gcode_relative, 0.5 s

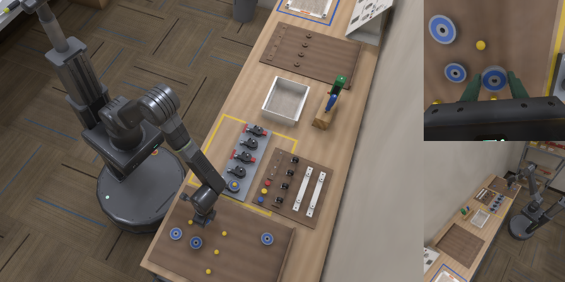R 580 -69 847, 0 1 -100, -27 96 1, 49. Base. Camera 865 -378 2189, -32 39 -86, 77 64 0

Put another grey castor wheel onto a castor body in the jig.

G91 G1 X-17.9 Y106.0 Z30.1 A0.0 B0.0 C0.0 S35.9
